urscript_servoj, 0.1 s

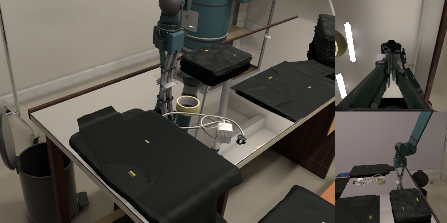R joints -31 45 151 0 90 31, 700 404 773, 0 0 -100, 0 -100 0, 2. Torso joints 187. Camera 1619 1313 1471, -60 -58 -55, -72 69 7
servoj([-0.5422, 0.7830, 2.6386, 0.0010, 1.5696, 0.5442])
rq_move(252)
set_torso([0.187])

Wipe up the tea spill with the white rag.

servoj([-0.5342, 0.7847, 2.6468, -0.0014, 1.5736, 0.5363])
rq_move(255)
